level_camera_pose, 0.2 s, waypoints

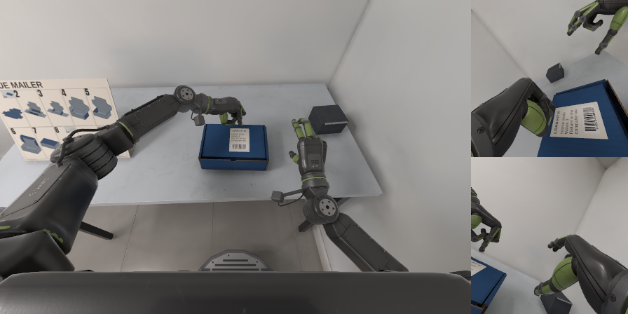R 183 430 366, -5 46 89, 3 -89 46, 89, tips 15 -5 125, 24 100 126, 6 100 126, -10 40 66, -22 39 59. L 16 488 490, 42 91 4, -85 41 -32, 0, tips 21 -44 80, 18 -46 124, 6 -43 75, -10 -40 66, -23 -38 60. Base. Head 0 55. Camera 1419, 0 82 57, 100 0 0
R546608342495546589503411546089t500500500i500500500m500500500r500500500l500500500 L504622372542591504415541468000t500500500i500500500m500500500r500500500l500500500 B500500500 E500500

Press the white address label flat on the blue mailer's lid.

R546606341495546589503411546096t501493498i500506498m500507500 L497614370543590507419542459000i499499500m500500501l500500501
